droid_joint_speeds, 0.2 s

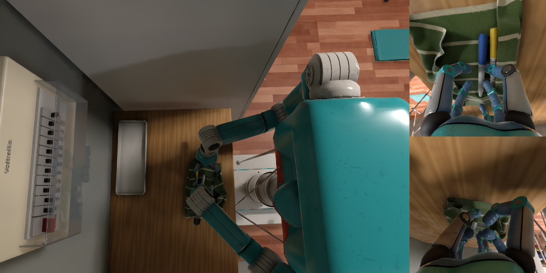R joints -3 -2 -17 105 15 -92 -116, 330 -117 18, 9 33 -94, -70 69 17, 6, tips 0 0 123, 19 0 91, 0 20 91, -19 0 91. L joints 22 -5 -41 80 15 -96 -100, 346 -4 21, -2 -8 -100, 85 52 -6, 34, tips 0 24 123, 24 0 123, 0 -24 123, -23 0 123. Torso joints 559. Base. Camera 337 -31 1111, -1 -18 -98, -100 5 0

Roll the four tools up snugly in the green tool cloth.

[-0.02, 0.02, 0.00, -0.06, 0.01, 0.08, -0.02, 0.95, 0.000, 0.000, 0.000, 0.000, 0.000, 0.000, 0.000, 0.000, 0.000, 0.000, 0.000, 0.000, -0.02, 0.00, -0.02, -0.06, -0.01, 0.07, 0.00, 0.73, 0.000, 0.000, 0.000, 0.000, 0.000, 0.000, 0.000, 0.000, 0.000, 0.000, 0.000, 0.000, 0.000, 0.000, 0.000, 0.00]
